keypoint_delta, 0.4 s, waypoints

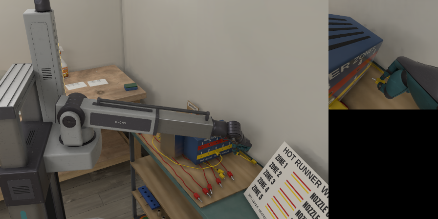R 376 972 1335, -11 98 15, 81 0 59, 0, tips 15 38 121, 16 59 122, 7 33 70, -8 29 64, -16 31 56. Base. Camera 1884, 1 48 88, 100 -1 0

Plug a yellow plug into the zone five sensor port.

R492499516499500504510500503t507540474i509458475m500500499r500500498l501500501 B500500500
